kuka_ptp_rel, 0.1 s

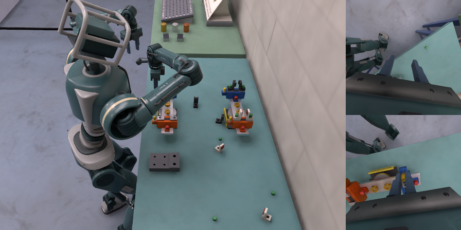R joints 108 -2 -101 96 -72 77 -56, 345 94 142, -1 0 -100, 51 86 0, 12. L joints 102 79 -79 123 -75 107 -34, 338 334 230, 0 -1 -100, 99 16 0, 47. Torso joints 405. Base. Camera -212 -964 1110, 38 60 -70, 85 -52 2

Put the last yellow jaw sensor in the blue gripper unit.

R: PTP_REL {A1 -0.49, A2 -0.11, A3 -0.48, A4 0.08, A5 -0.53, A6 -0.48, A7 0.15}
R: GRIP(0.0)
